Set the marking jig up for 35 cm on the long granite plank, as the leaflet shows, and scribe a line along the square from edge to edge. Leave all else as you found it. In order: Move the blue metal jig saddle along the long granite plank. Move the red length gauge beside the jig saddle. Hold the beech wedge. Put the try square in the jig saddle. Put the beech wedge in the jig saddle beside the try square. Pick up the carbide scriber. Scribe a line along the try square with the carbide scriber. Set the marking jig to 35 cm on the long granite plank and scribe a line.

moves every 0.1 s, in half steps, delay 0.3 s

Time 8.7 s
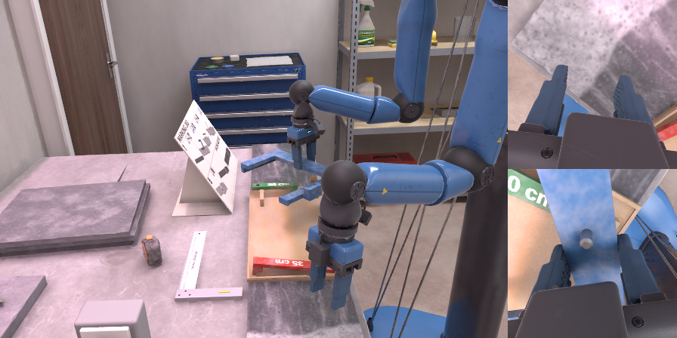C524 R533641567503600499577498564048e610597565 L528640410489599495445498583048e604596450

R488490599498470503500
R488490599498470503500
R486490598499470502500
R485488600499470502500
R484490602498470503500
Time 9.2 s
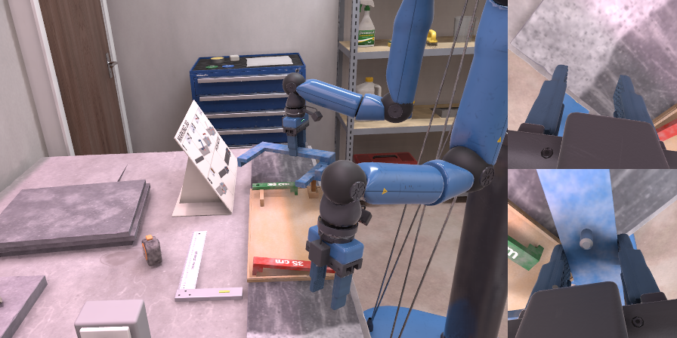C524 R530641595504600499552498585048e602597567 L528640410489599495445498583048e604596450

R486492603498470503500
R487490601499470502500
R487492597497472501500
R490504582496476502500
R493522562496482502500
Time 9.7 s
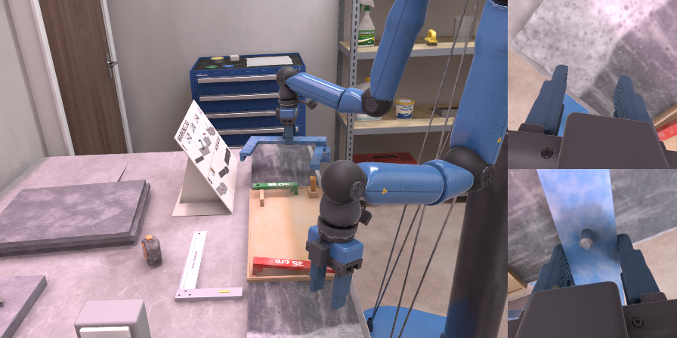C524 R527642624504600500522499598048e589594577 L528640410489599495445498583048e604596450

R495540537497492501500
R495548518499498502500
R498542506497498501500
R501526503
R500508500
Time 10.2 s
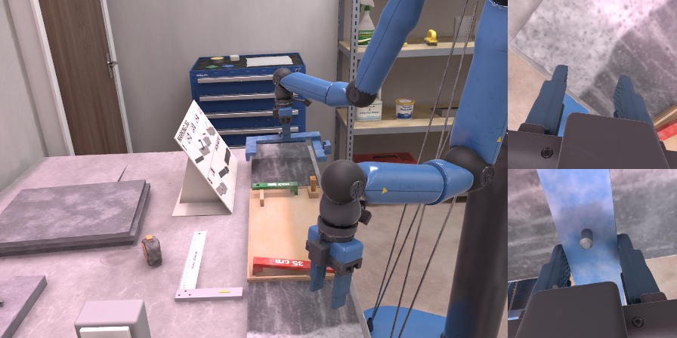C524 R525649644504600501501499600048e581590589 L528640410489599495445499583048e604596450

hold
hold
hold
hold
R501490498494500501500
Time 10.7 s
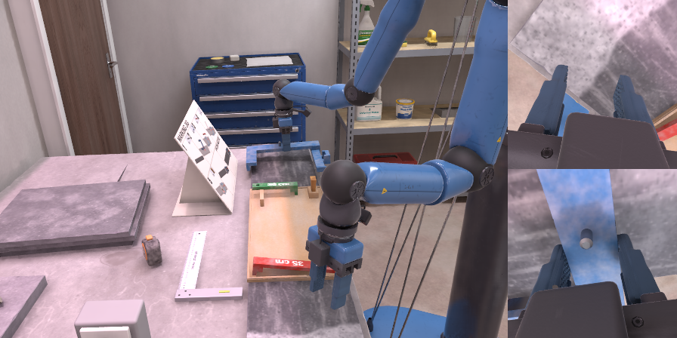C524 R525658645504600501500499600048e580589590 L528640410489599495445499583048e604596450

R501488498
hold
hold
hold
R500494496
R500498496
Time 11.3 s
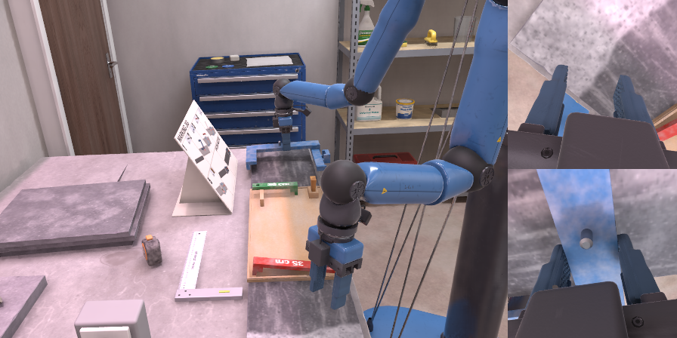C524 R524657645504600500500500600048e580589590 L528640410489599495445499583048e604596450

R502500497496500500500
R502502497
R502502497
R502500497
R502500497
R502502497
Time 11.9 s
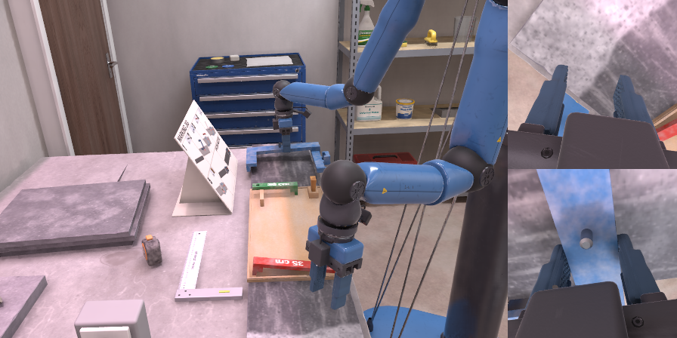C524 R525659645504600500500500600048e580589590 L528640410489599495445499583048e604596450

R504500498
R506496499
R508492498
R508490498
R508494498496500502500
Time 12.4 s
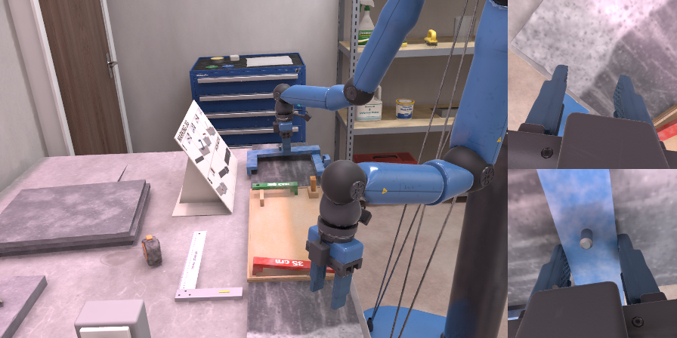C524 R525662645504600500500500600048e580589590 L528640410489599495445499583048e604596450

R508498498495500504500
R508500498496500502500
R507502497497500501500
R507504497497502501500
R505504496
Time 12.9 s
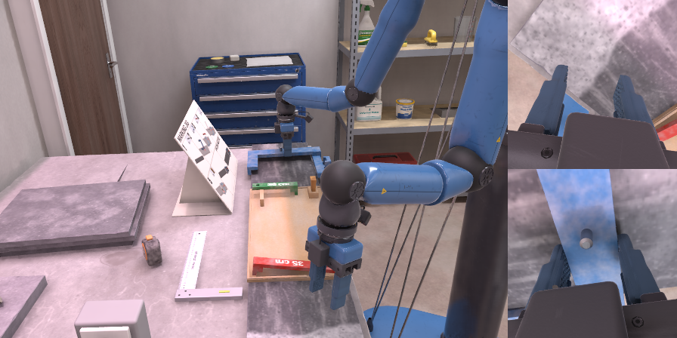C524 R526663645501600500501500600048e582590590 L527640410489599495445499583048e604596450

R504504498
R504502498
R504502498
R506508499499500497516
R506504499
